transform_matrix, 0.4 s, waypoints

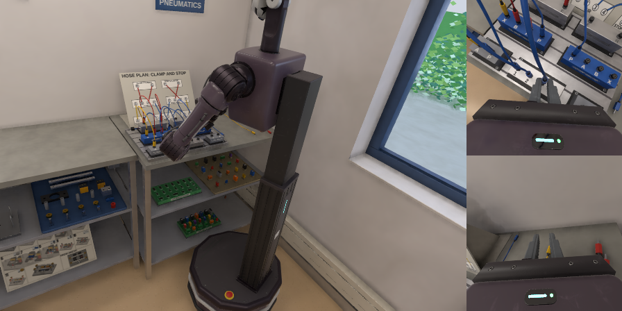R 605 -564 929, 93 7 -35, -4 -95 -31, 20. L 380 -4 940, 57 7 -82, 13 -99 0, 11. Base. Camera -458 1032 1612, 43 -75 -51, -82 -56 14
right matrix: 0.359 -0.043 0.932 0.605 -0.308 -0.948 0.075 -0.564 0.881 -0.314 -0.354 0.929; gripper: 0.020
left matrix: 0.813 0.125 0.569 0.380 0.101 -0.992 0.074 -0.004 0.574 -0.003 -0.819 0.940; gripper: 0.011
base: 0.000 0.000 0.000

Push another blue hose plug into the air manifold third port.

right matrix: 0.517 -0.400 0.757 0.581 -0.240 -0.917 -0.320 -0.628 0.821 -0.016 -0.570 0.917
left gripper: 0.000
